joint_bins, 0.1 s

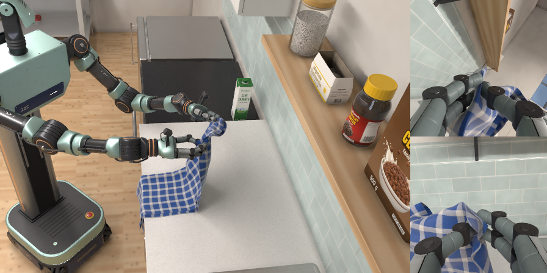R joints 70 -20 38 52 -33 35, 831 125 1244, 71 70 0, 70 -71 0, 0, tips 0 -7 146, 12 6 148, -12 5 147. L joints 35 19 83 89 -21 63, 771 292 1219, 89 -30 34, -45 -70 55, 0, tips 0 7 146, 12 -3 148, -12 -4 146. Torso joints 700. Camera 1348 -702 2194, -38 62 -68, 80 59 9

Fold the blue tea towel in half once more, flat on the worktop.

126 128 127 131 129 124 0 128 128 128 128 128 128 128 128 128 127 127 127 132 130 121 0 128 128 128 128 128 128 128 128 128 128
